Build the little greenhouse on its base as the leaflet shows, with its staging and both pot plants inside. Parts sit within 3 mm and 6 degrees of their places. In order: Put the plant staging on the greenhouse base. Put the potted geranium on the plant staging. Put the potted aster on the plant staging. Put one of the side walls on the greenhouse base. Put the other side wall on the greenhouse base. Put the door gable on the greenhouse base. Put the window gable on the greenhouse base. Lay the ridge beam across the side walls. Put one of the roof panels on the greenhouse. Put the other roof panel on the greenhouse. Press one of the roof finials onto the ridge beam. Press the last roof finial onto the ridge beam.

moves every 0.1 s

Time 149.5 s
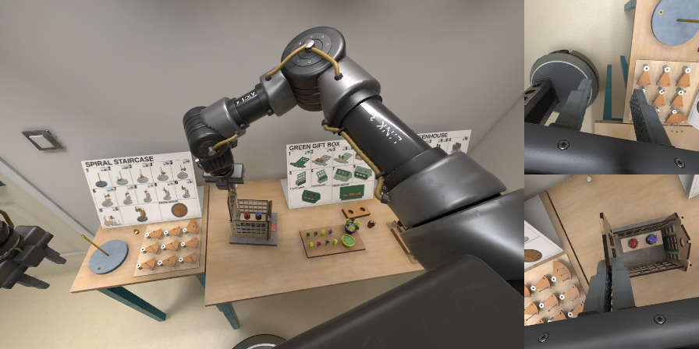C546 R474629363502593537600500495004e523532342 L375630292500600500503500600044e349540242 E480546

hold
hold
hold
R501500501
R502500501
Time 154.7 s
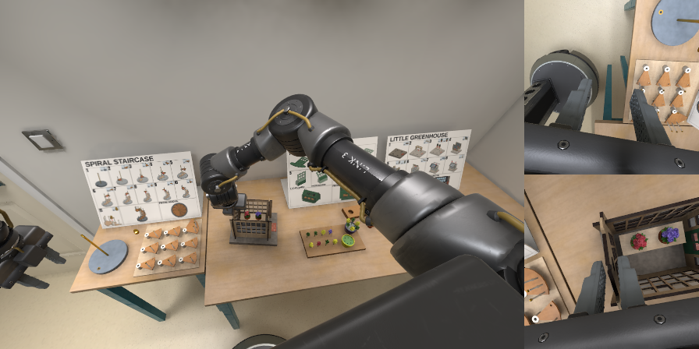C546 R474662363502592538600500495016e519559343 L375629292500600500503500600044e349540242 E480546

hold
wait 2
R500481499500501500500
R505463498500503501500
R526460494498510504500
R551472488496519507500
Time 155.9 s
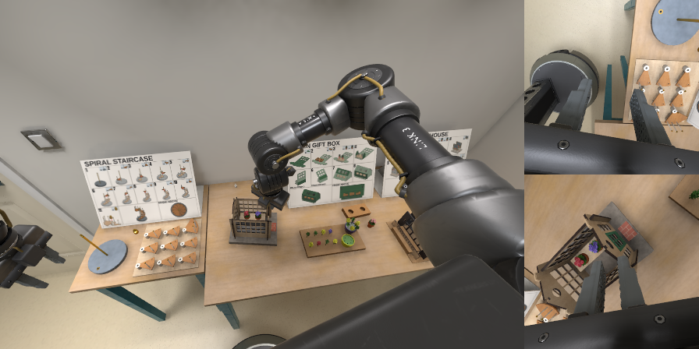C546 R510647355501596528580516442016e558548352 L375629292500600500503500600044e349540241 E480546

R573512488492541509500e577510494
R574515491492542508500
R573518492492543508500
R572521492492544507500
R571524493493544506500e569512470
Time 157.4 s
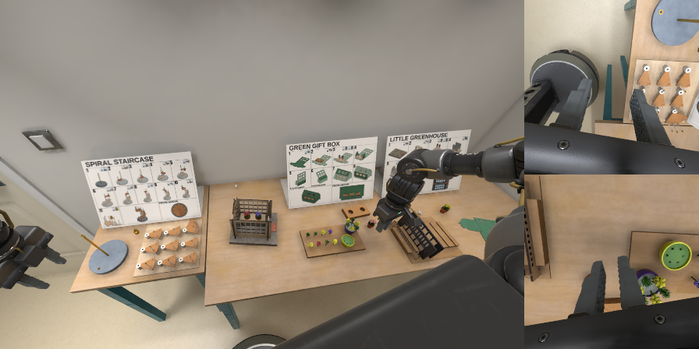C546 R615673347502599487407497464016e634562316 L375630292500600500503500600044e349540242 E480546

R573507497496522496500
R568509496498514497500
R551517496499507498500
R533525498
R515528500
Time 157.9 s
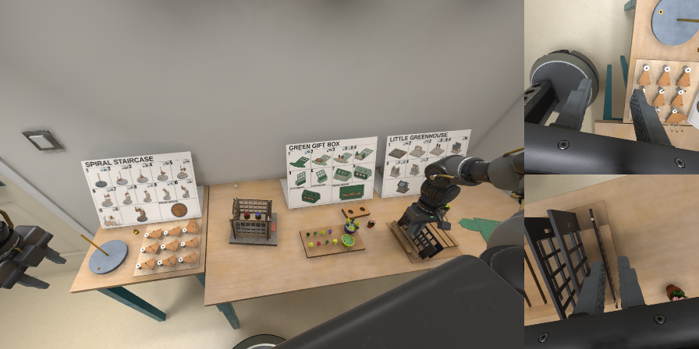C546 R643680346502598482401499487016e634567315 L375629292500600500503500600044e349540242 E480546

R505524501
R500515501
hold
hold
hold
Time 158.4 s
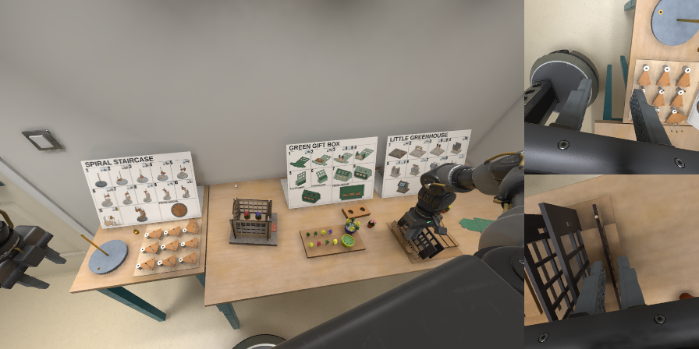C546 R645686346502598482401500486016e631571317 L375630292500600500503500600044e349540242 E480546

hold
R500500500
R500501500
R503507500
R504513500
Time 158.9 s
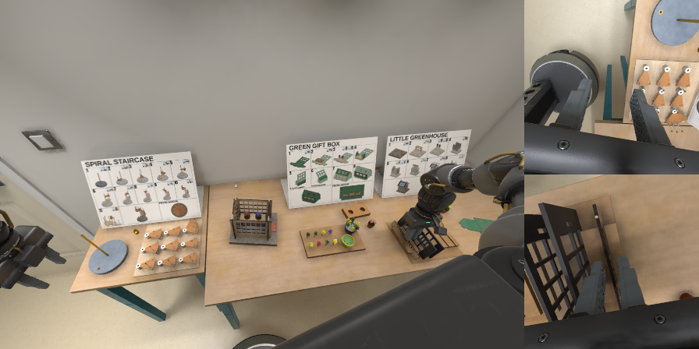C546 R645687346502598482401500486016e631572317 L375630292500600500503500600044e349540242 E480546

R504516500
R502516500
R500513501
R500508500
R499504500
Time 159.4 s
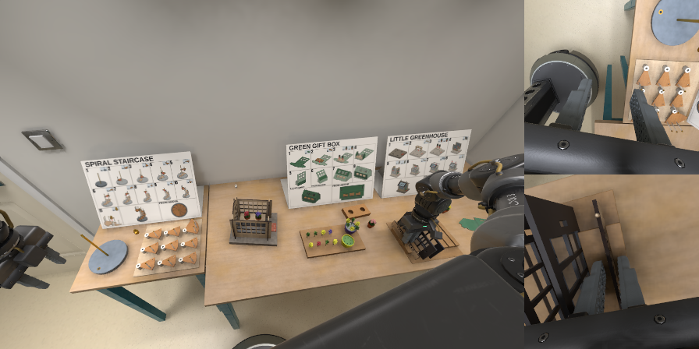C546 R646694346502598482401500486016e627578319 L375630292500600500503500600044e349540242 E480546

hold
hold
hold
R500500500500500500484
hold
hold
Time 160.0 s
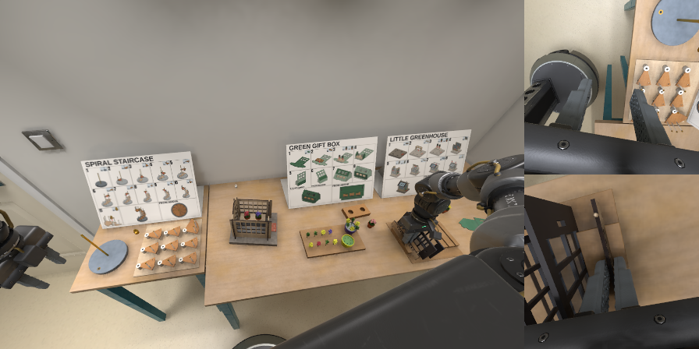C546 R646694346502598482401500486004e627578319 L375630292500600500503500600044e349540242 E480546

hold
hold
hold
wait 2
R500484499
R497469500
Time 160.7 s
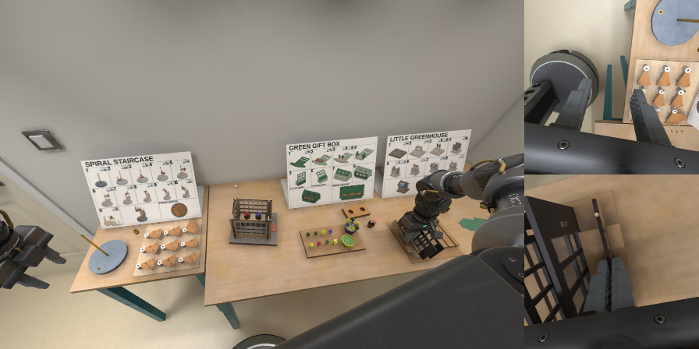C546 R646691346503598483401500486003e628577319 L375630292500600500503500600044e349540242 E480546

R480456504
R460455507500499500500
R442460511500495501500
R435468513500491501500e497483507
R431474514501486501500
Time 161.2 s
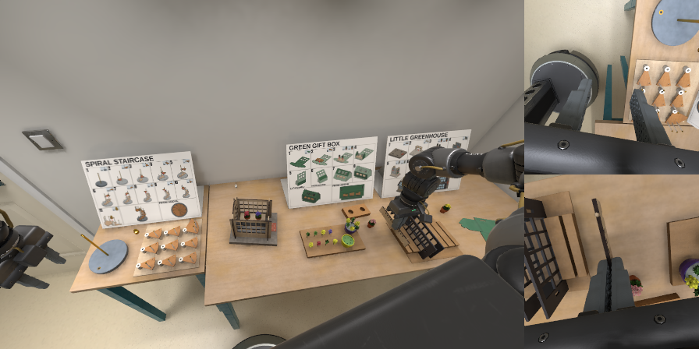C546 R623672350503599484402500478003e633563316 L375629292500600500503500600044e349540242 E480546

R432477514501484501500
R432477513501482501500
R432477513501481501500
R431478511501479501500e469492531
R430480510501478500500
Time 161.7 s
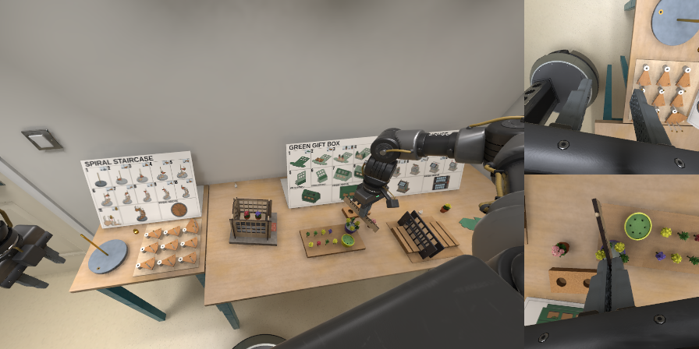C546 R590661356506599488414499448003e623560327 L375629292500600500503500600044e349540242 E480546

R430482509501478500500
R429482507500478500500
R429481506500477500500e448490533
R429480505500477500500e441481532
R430480504500477499500
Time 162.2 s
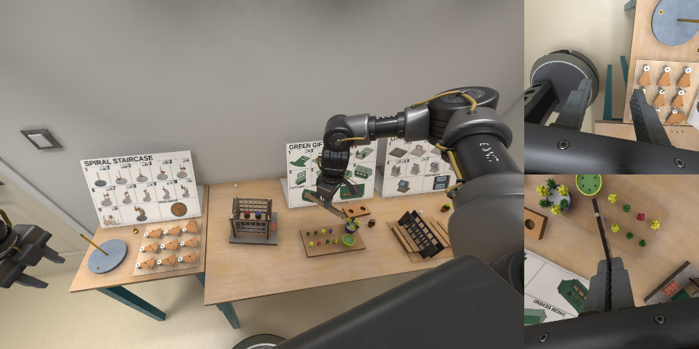C546 R556652359511599492440500420003e600555343 L375629292500600500503500600044e349540242 E480546

R429481505500477499500e432477525
R429484504500478499500e428478519
R428482504500479500500
R428483503499480499500
R428484503499481499500e426486502
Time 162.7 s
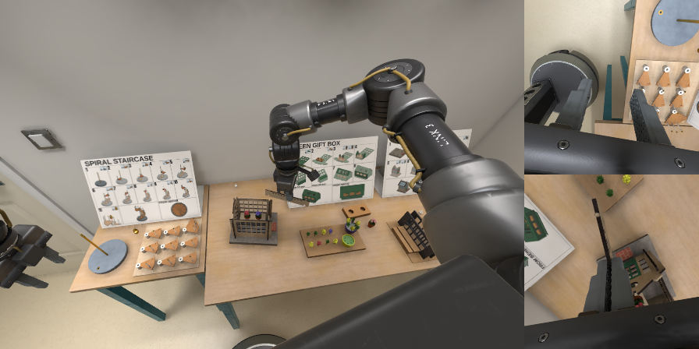C546 R521643361515599496472500404003e566546352 L375629292500600500503500600044e349540242 E480546

R429487502499482499500e422482496
R433490502500484499500
R445500501500487499500
R459512501500491500500
R478519501500495500500
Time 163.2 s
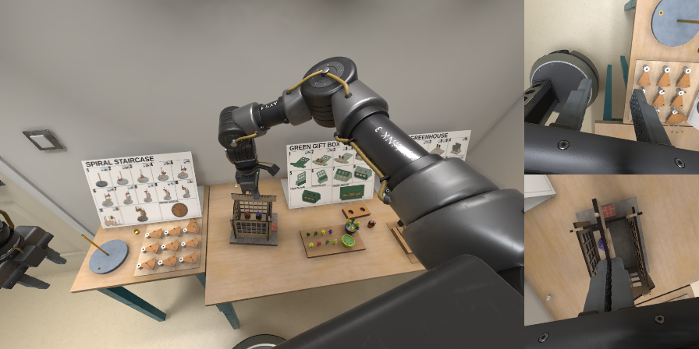C546 R494644362517598499494500400003e535544349 L375630292500600500503500600044e350540242 E480546

R493519501
R501513500
hold
hold
hold
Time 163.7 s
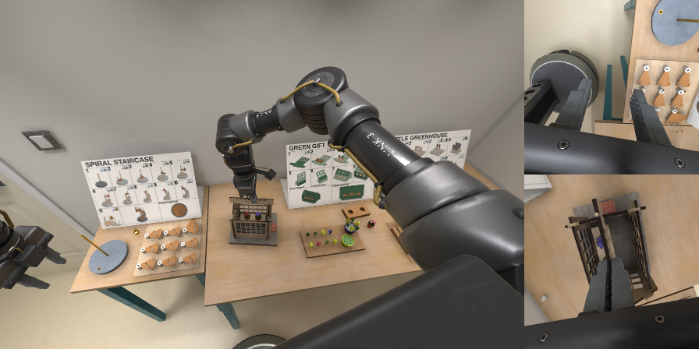C546 R493648362517598499495500400003e531548348 L375630292500600500503500600044e349540242 E480546

hold
R499503501
R499505501
hold
hold
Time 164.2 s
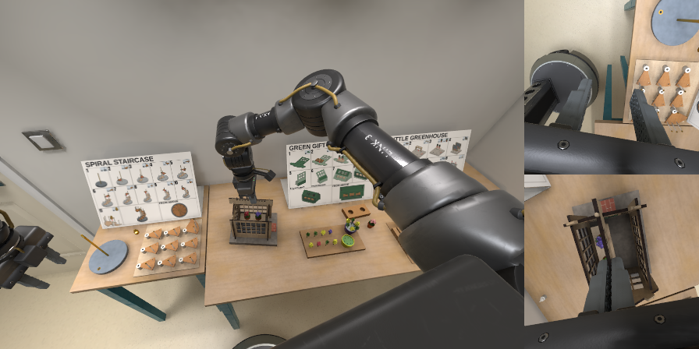C546 R493649362517598499495500400003e531549347 L375630292500600500503500600044e349540242 E480546

hold
R501500501e500497500
R501501501
R501504501501500500500
R500505501
R500505501
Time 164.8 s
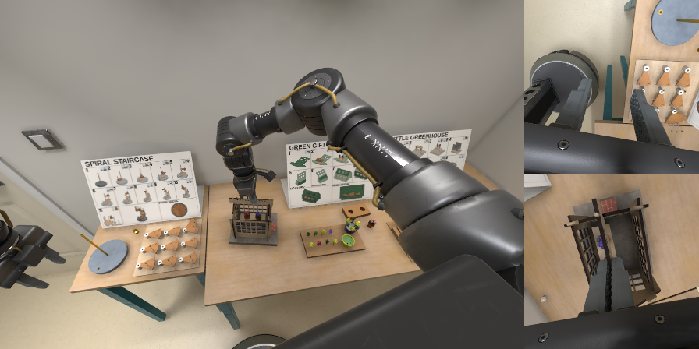C546 R493650362517598500495501400003e530549347 L375629292500600500503500600044e349540242 E480546

R500502500
hold
hold
hold
R501501500
R501503500
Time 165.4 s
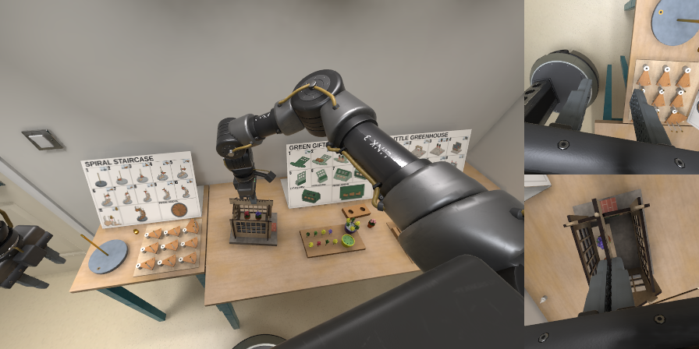C546 R493651363517598500495501400003e530549347 L375629292500600500503500600044e349540242 E480546

R501506500
R500507500
R500505499
hold
hold
hold
